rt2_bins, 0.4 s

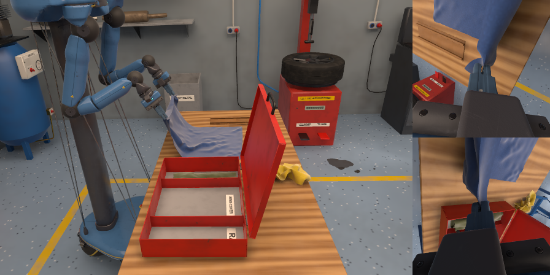R 365 -175 234, 52 0 -85, 77 42 47, 2. L 362 160 234, 52 0 -86, -86 0 -52, 2. Base. Camera 631 -1588 834, -4 89 -45, 100 3 -4

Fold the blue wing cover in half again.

0 128 128 128 128 128 128 247 128 128 128 128 128 128 243 142 128 128
